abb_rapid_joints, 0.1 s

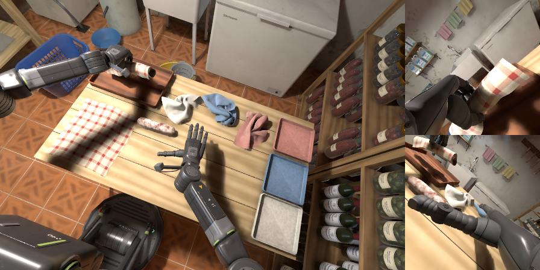R joints 96 70 -115 120 29 -41 73, 489 -275 72, 25 4 -97, 95 17 26, 96, tips 123 5 32, 27 143 97, 4 153 102, -18 145 97, -40 122 86. L joints 93 15 -103 52 55 -47 54, 744 132 133, 26 10 -96, -97 3 -26, 41, tips 18 -13 125, 21 -70 126, 4 -69 126, -12 -65 121, -28 -62 109. Torso joints 330. Base. Camera 240 -339 858, 39 4 -92, 33 -94 9
T_ROB_R: MoveAbsJ [95.7,69.9,-114.5,119.8,28.6,-40.8,72.6], vmax, fine, tool0;
T_ROB_R: g_MoveTo 96.0;
T_ROB_R: Set_thumb [122.9,5.0,31.8];
T_ROB_R: Set_index [26.9,143.2,96.9];
T_ROB_R: Set_middle [4.1,153.3,102.0];
T_ROB_R: Set_ring [-17.6,144.8,97.2];
T_ROB_R: Set_little [-39.5,122.1,85.7];
T_ROB_L: MoveAbsJ [93.1,15.4,-102.8,52.0,54.6,-46.7,53.6], vmax, fine, tool0;
T_ROB_L: g_MoveTo 41.3;
T_ROB_L: Set_thumb [17.7,-13.5,124.9];
T_ROB_L: Set_index [20.6,-70.5,126.2];
T_ROB_L: Set_middle [3.5,-69.2,126.3];
T_ROB_L: Set_ring [-12.3,-65.4,121.3];
T_ROB_L: Set_little [-27.8,-62.2,109.4];
Set_torso [329.9];
Set_base [0.0,0.0,0.0];

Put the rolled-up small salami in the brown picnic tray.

T_ROB_R: MoveAbsJ [95.7,69.9,-114.5,119.9,28.6,-40.9,72.6], vmax, fine, tool0;
T_ROB_R: g_MoveTo 95.6;
T_ROB_R: Set_thumb [122.9,5.3,31.5];
T_ROB_R: Set_index [27.0,143.1,97.0];
T_ROB_R: Set_middle [4.2,153.2,102.1];
T_ROB_R: Set_ring [-17.2,145.1,97.2];
T_ROB_R: Set_little [-39.5,122.2,85.6];
T_ROB_L: MoveAbsJ [90.2,12.8,-102.2,45.8,54.7,-43.2,51.7], vmax, fine, tool0;
T_ROB_L: g_MoveTo 26.9;
T_ROB_L: Set_thumb [17.0,-45.5,116.9];
T_ROB_L: Set_index [20.0,-52.4,121.1];
T_ROB_L: Set_middle [3.9,-57.3,122.1];
T_ROB_L: Set_ring [-11.8,-63.0,120.4];
T_ROB_L: Set_little [-27.8,-62.6,109.4];
Set_base [0.0,0.1,0.0];
